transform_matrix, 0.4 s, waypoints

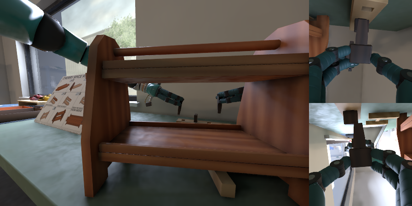R 590 -119 145, 14 96 -26, -99 15 1, 29, tips 0 -22 145, 12 23 147, -12 23 147. L 624 30 128, -3 -92 -39, 100 -3 0, 29, tips 0 23 145, 12 -23 146, -12 -22 147. Base. Head 14 6. Camera 177 23 161, 96 25 -10, 25 -97 0
right matrix: -0.044 -0.989 0.142 0.590 -0.256 0.148 0.955 -0.119 -0.966 0.006 -0.260 0.145; gripper: 0.029; thumb: 0.000 -0.022 0.145; index: 0.012 0.023 0.147; middle: -0.012 0.023 0.147
left matrix: 0.009 1.000 -0.028 0.624 0.388 -0.030 -0.921 0.030 -0.922 -0.002 -0.388 0.128; gripper: 0.029; thumb: 0.000 0.023 0.145; index: 0.012 -0.023 0.146; middle: -0.012 -0.022 0.147
base: 0.000 0.000 0.000
head: 0.251 0.100

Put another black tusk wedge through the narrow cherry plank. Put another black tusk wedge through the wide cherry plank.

right matrix: -0.019 -1.000 0.017 0.533 -0.234 0.021 0.972 -0.181 -0.972 0.015 -0.234 0.218; gripper: 0.014; thumb: 0.000 -0.009 0.141; index: 0.012 0.013 0.144; middle: -0.012 0.013 0.144
left matrix: -0.142 0.936 0.323 0.560 0.375 0.353 -0.857 0.164 -0.916 -0.001 -0.401 0.137; gripper: 0.014; thumb: 0.000 0.010 0.141; index: 0.012 -0.012 0.143; middle: -0.012 -0.012 0.144
